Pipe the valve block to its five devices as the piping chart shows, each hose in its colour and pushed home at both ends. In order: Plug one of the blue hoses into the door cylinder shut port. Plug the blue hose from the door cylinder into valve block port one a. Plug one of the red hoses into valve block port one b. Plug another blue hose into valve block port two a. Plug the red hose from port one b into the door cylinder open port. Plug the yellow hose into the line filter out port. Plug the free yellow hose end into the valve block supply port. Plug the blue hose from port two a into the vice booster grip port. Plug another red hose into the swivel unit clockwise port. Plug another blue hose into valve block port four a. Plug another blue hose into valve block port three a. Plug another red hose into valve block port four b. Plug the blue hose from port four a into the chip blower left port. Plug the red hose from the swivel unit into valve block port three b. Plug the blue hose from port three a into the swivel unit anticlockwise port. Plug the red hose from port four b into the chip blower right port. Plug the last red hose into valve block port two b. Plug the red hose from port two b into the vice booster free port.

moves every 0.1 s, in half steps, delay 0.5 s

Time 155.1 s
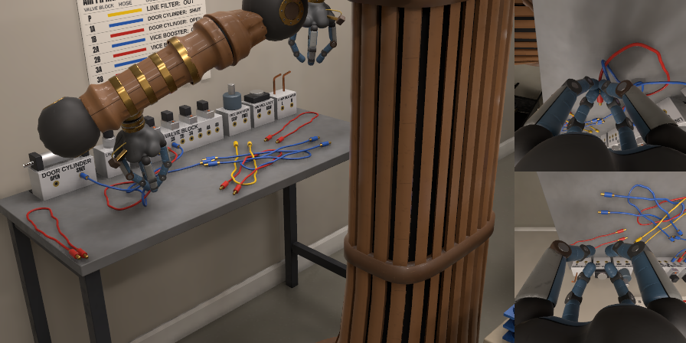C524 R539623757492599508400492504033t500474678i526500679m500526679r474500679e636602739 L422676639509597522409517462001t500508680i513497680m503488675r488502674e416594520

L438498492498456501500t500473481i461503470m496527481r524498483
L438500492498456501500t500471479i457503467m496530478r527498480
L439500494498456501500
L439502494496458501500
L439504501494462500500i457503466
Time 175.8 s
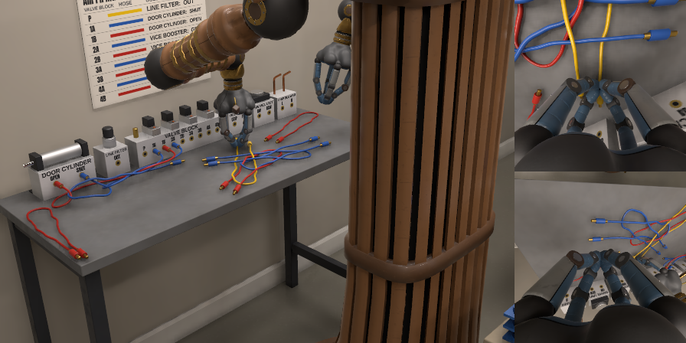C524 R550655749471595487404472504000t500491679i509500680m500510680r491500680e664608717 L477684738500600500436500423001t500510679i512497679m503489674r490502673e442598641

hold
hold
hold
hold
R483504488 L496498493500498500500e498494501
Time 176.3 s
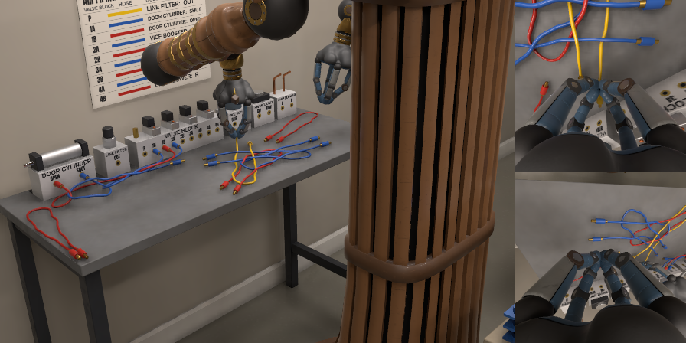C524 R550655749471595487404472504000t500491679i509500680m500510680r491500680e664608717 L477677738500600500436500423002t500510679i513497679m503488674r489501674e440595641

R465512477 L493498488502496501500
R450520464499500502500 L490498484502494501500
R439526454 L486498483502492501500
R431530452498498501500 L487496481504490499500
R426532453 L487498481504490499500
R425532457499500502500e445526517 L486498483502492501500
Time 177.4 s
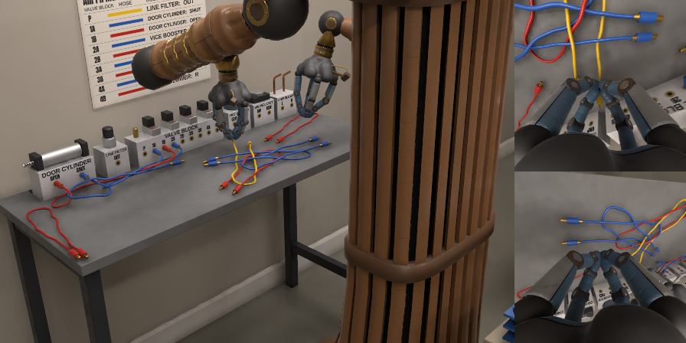C524 R532663738471594485404471504000t500491679i509500680m500510680r491500680e651617721 L473677734500600503443503418002t500510679i513497679m503488674r489501674e435596635

R478544483
R486540492
R495532496501502502500 L499498498
R499526496
R501514498i457500466m500456466r543500466
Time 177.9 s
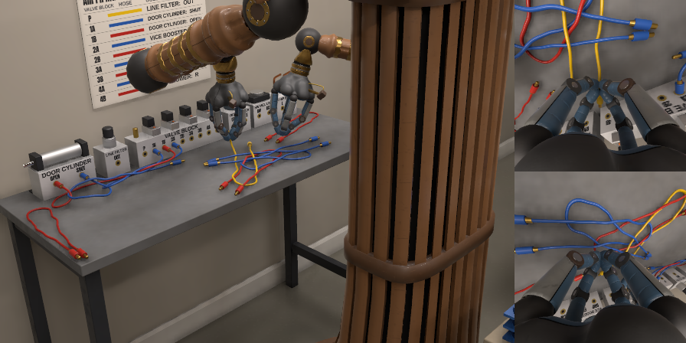C524 R513674727469594483405470504000t500491679i509500680m500510680r491500680e637624722 L471677732499600505446504416002t500510679i513497679m503488674r489501674e433597632

hold
Rm500456465
hold
hold
hold
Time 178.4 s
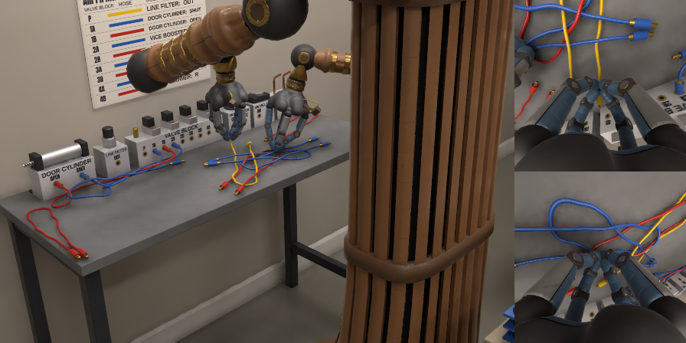C524 R510684725468593483405468505000t500491679i509500680m500510680r491500680e635629719 L471677732499600505446503416002t500510679i513497679m503488674r489501674e433597632

L486498483502496501500
L471498466506492502500r508499495
L455498447510488503500e457512435
L447498434511486503500e451514419
L440496428511486503500e452516408
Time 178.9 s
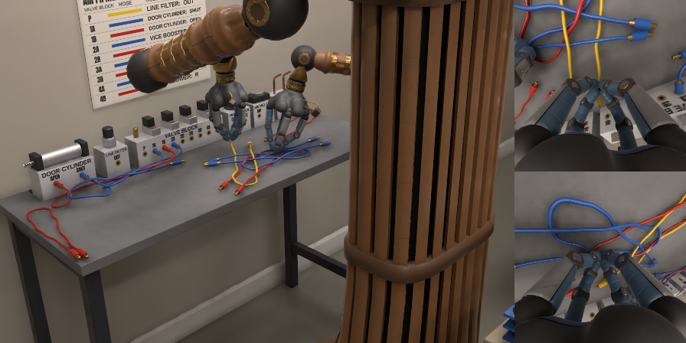C524 R510684725468593484405468505000t500491679i509500680m500510681r491501680e635629719 L471677732499600505446503416002t500510679i512497679m503488674r489501674e433597632

L439496425510484503500t500486492i477503486m498511494r510499494e459516408
L436496427508482502500t500484489i473503482m498515490r514499491e464512410
L434498428506484502500t500486492i477504486m498512494r510499494e470510412
L434496428505484504500t500484489i473504482m498515490r514499491e476508413
L435498426503482503500t500485490i475504483m498514491r513499492e480508415
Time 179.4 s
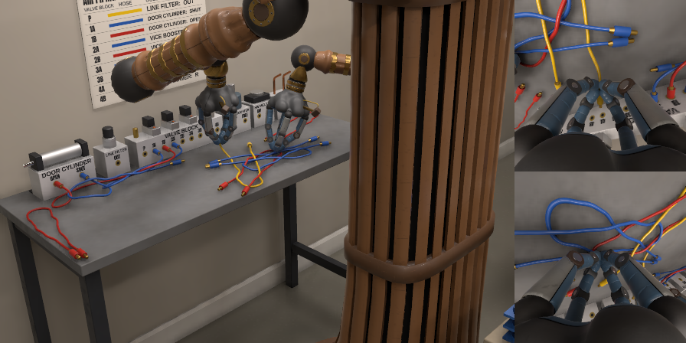C524 R510684725468593484405468505000t500491679i509500680m500510681r491500680e635629719 L462677722496599512453508412002t500509678i512497679m502488674r489501674e424600618

L436498427501482502500t500488492i479504487m498510494r509499495e484504420
L438498427500484500500e487502425
L436498427498484499500t500485491i475504484m498514492r512499493e490498428
L434498428496482499500t500488493i479504487m498510494r509499495e493496433
L431500437494484498500t500486492i477504486m498512493r511499494e493494446
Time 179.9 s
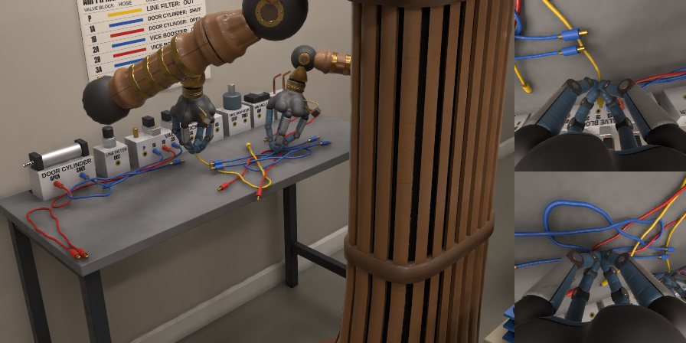C524 R510684725468593484405468505000t500491679i509500680m500510681r491500680e635629719 L444676703491598519467515407002t500509678i512496679m502488674r489501674e414603592

L430504448493486496500t500488493i479504487m498510494r509499495e496494459
L429506464492486493500e495490482
L432510482490488493500e493486502
L442512506488492492500
L452510521488496492500
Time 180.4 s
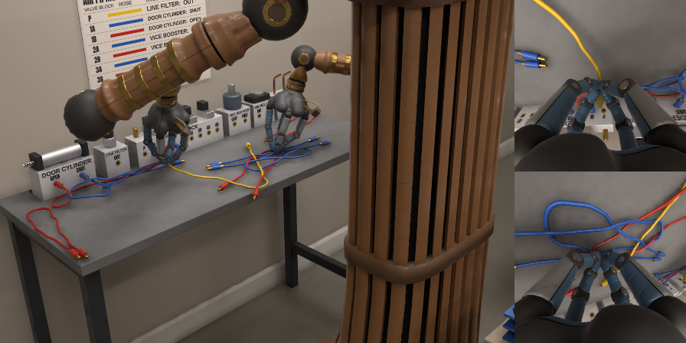C524 R510684724468593484405468505000t500491679i509500680m500510681r491500680e635629719 L426675683488598518483516403002t500509678i512496679m502488675r488501674e411604569

L468508524492498493500t500486491i477504485m498512493r511499493
L480506519495500496500
L491502510t500488493i479504487m498510494r509499495
hold
hold
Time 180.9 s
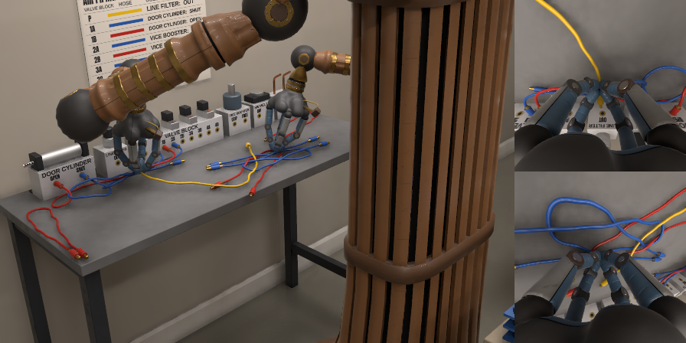C524 R510684724468593484405468505000t500491679i509500680m500510681r491500680e635629719 L408678675492599508495508400002t500509678i512496680m502488675r488501674e409601565

L497494503499500498500
L495488509495500494500
L494488513495500496500t500485491i475504484m498514492r513499492
L495492511497500497500t500488493i479504487m498510494r509499495
L496498507
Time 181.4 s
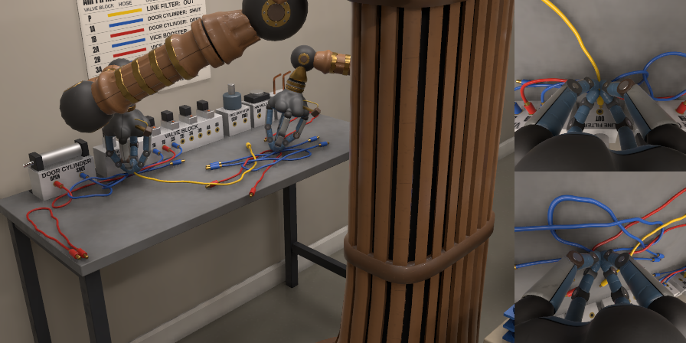C524 R510684724468593484405468505000t500491679i509500680m500510681r491500680e635629719 L402680679496600503496503400001t500508678i512496680m502487675r488501674e409600573

L494502505
L494504505
L494504505
L494504505
L494504507
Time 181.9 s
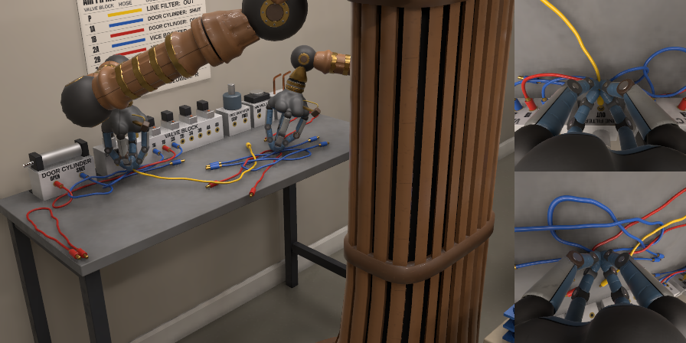C524 R510685724468593484405468505000t500491679i509500680m500510681r491500680e635629719 L401678682500600500496500400001t500508678i512496680m502487675r488501674e409598577

L496502505
L495500503
L495498503t500485491i475503484m498514492r513499492
L494498505t500482488i471503480m498518488r517499489
L495498503t500480486i467503477m498521486r520499486
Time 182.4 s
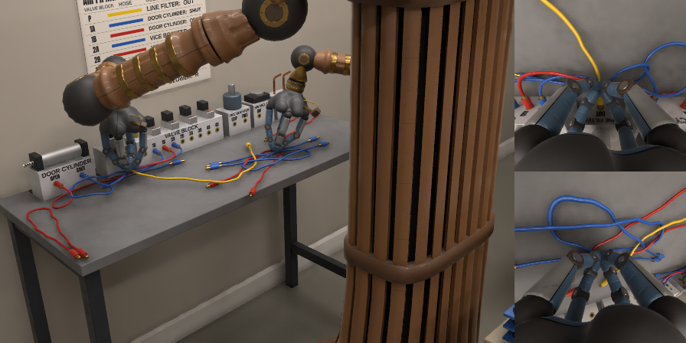C524 R510685724468593484405468505000t500491679i509500680m500510681r491500680e635629719 L399679683500600500496500400001t500508678i512496680m502487675r488501674e409598579

Lt500477484i464503473m498524483r523499483
Lt500475482i461503470m498528480r526499481
Lt500474481i460503468m498529478r528499479
L498498499501500502500
L498496499508500509500e496498484
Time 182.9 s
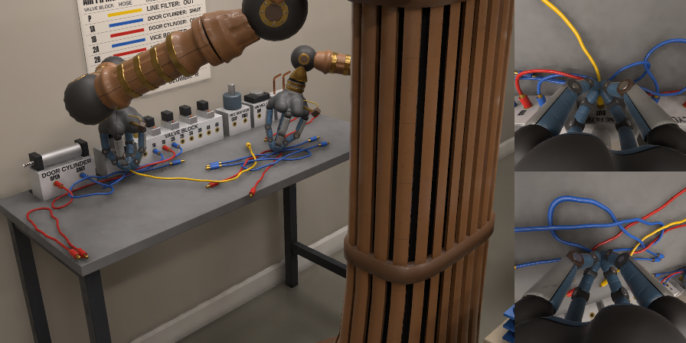C524 R510685724468593484405468505000t500491679i509500680m500510681r491500680e635629719 L399680684500600500496500400001t500508678i512497680m502488675r489501674e409598581

L499496498516500515500
L496496499513500512500
L493494504508500507500
L491494508
L491494510
L489494509
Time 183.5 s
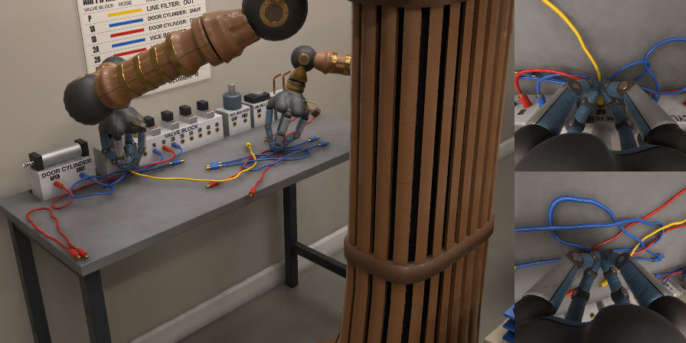C524 R510685724468593484405468505000t500491679i509500680m500510681r491500680e635629719 L398680685498600502496502400000t500508678i511497679m502488674r489501674e409598579

L486494511
L489494509
L489494507
L489492507
hold
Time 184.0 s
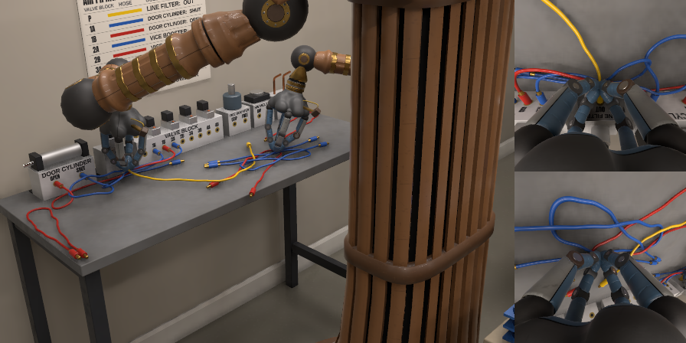C524 R510685724468593484405468505000t500491679i509500680m500510681r491500680e635629719 L398680685493599508495508400000t500508678i511497679m502489674r489502674e409599576

hold
R502490499 L493494502t500477483i464502472m498524482r524498482
R502478494 L499494498t500493493i483502486m498510493r509498493
R497470482 L499494498t500512500i507503497m498492502r491498503
R493468467e490492512 L499490498t500515502i515502500m498485505r485498505
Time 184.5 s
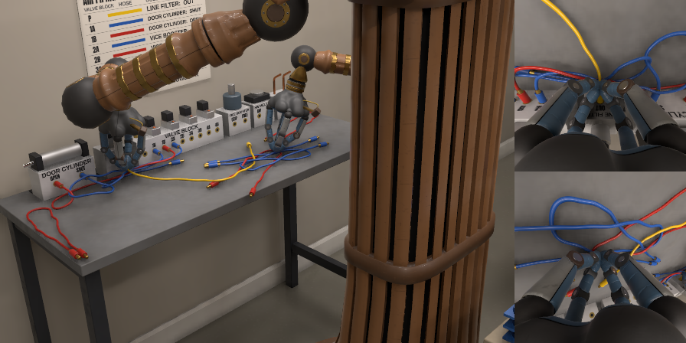C524 R510685724468593484405468505000t500491679i509500680m500510681r491500680e635629719 L397680686493599508495507400000t500508678i511498679m502489674r489502674e409599577

R491476453e488498507 L507470490498500499500t500518502i516502501m498485505
R491488445 L520454481495500496500t500514501m498488504r489498504
R489496440i458500465m500457464r542500465 L548450471492500491500t500507500i504500501m500496501r496500501e491480495
R489496440 L577456465490500491500t500499500r499500500e493486496
R488498442 L601470470492500493500t500496500m500501500e501502498
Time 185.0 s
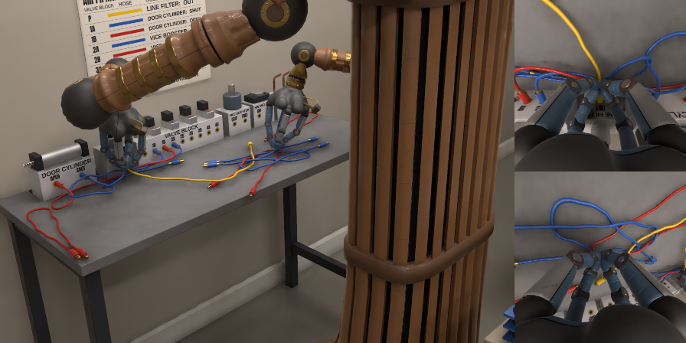C524 R509680722468593484405468505000t500491679i509500680m500510681r491500680e634628720 L397679686492599508495508400008t500514677i514499677m502486674r486502675e409599576

R488502448 L617482479497500497500i499500500e508516502
R491512460 L626488484500500500500e510522503
R494524471 L627492482501500502500e512526508
R499530483 L627496482501500502500e514526515
R502528494 L625496486504500501500e516526524
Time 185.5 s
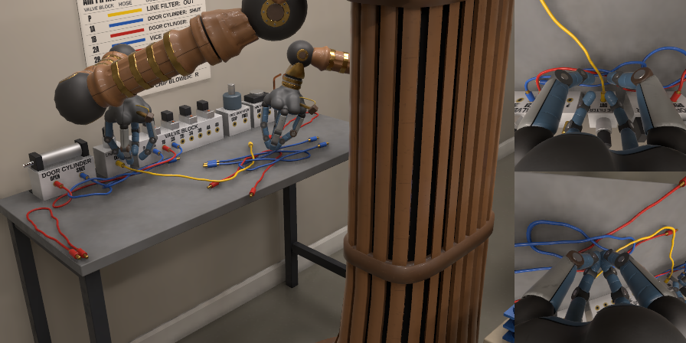C524 R506677709468593484405468505000t500491679i509500680m500509681r491500680e631631719 L407669680497600503496503400038t500530679i527500679m500473679r473500679e407595573

R502524499 L625496487504500501500e517526534
R501516498 L620496490502500501500
R501510498i457500465m500456465r543500465 L604498487502500501500
L585498488502500501500
L563498492502502501500
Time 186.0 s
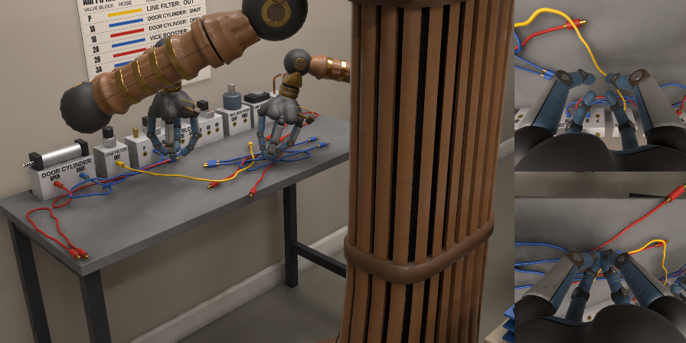C524 R504682699468593484405468505000t500491679i509500680m500509681r491500680e629634715 L440666675495600504496504400033t500526679i526500679m500474679r474500679e409601573

L541498496
L520498496500500500500
hold
hold
hold
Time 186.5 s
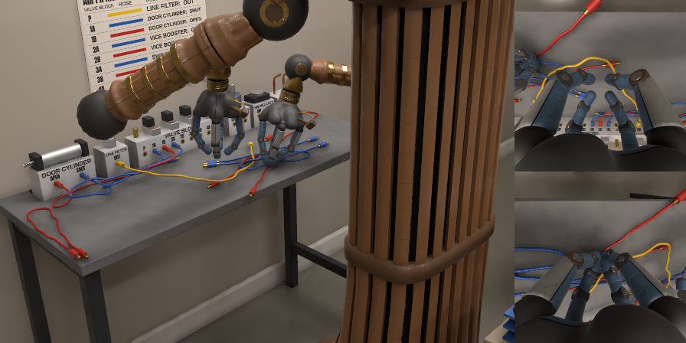C524 R504685699468593484405468505000t500492679i509501680m500510681r491501680e630635715 L469665672493600507496507400033t500526679i526500679m500474679r474500679e415608582

hold
L502500499
L502502499
L501514498497500497500
L499532498493500494500
L497550497492500493500e507512492
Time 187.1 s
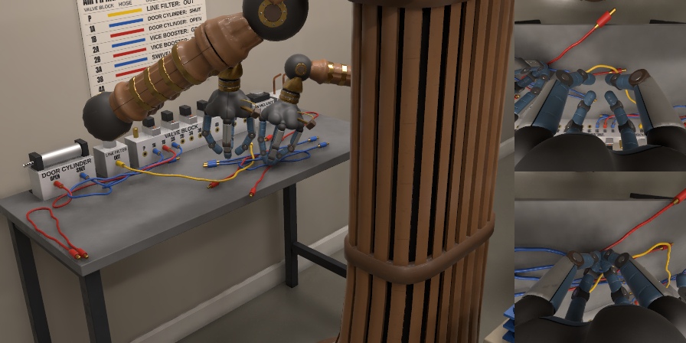C524 R504685699468593484405468505000t500492679i509501680m500510681r491501680e630635715 L475665671493599508496508400033t500526679i526500679m500474679r474500679e416610585

L495560494492500493500e507514490
L499558496493500494500e509518490
L501550496497500495500
L501538496499500498500
L501526498
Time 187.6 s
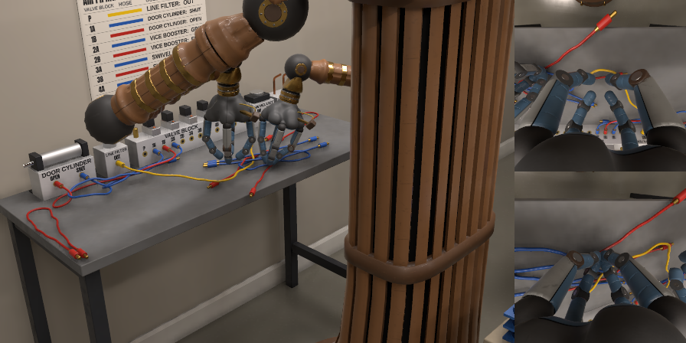C524 R504685699468593484405468505000t500492679i509501680m500510681r491501680e629635715 L475670671496600504496504400033t500526679i526500679m500474679r474500679e417612585

L501512498
L501502498
hold
hold
hold
